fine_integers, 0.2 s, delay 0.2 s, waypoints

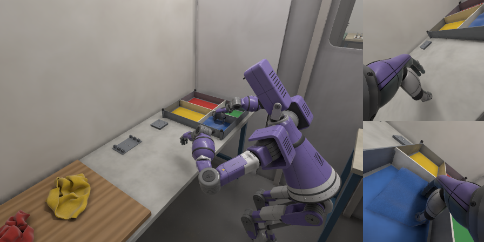R 590 -288 826, 9 1 -100, 100 3 9, 55, tips 14 11 124, 21 81 125, 4 81 125, -13 82 122. L 534 186 903, 15 -4 -99, -95 26 -15, 59, tips 14 -10 124, 21 -84 125, 4 -84 125, -13 -85 121. Base. Camera -105 1083 1760, 52 -67 -52, -80 -60 -2
58970,-28773,82555,21398,22089,1070,5483,1427,1106,12444,2098,8074,12543,392,8105,12503,-1261,8162,12156,53410,18643,90337,-18454,24184,-1872,5915,1445,-976,12423,2094,-8393,12528,358,-8391,12518,-1267,-8465,12129,0,0,0

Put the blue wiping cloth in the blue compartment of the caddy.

58766,-28758,82094,21446,22148,933,5523,1588,1472,12424,2101,7642,12492,414,8006,12457,-1260,7802,12158,53450,18633,90329,-18513,24191,-1848,5938,1458,-1036,12426,2090,-8328,12527,363,-8336,12522,-1264,-8482,12130,9,18,0
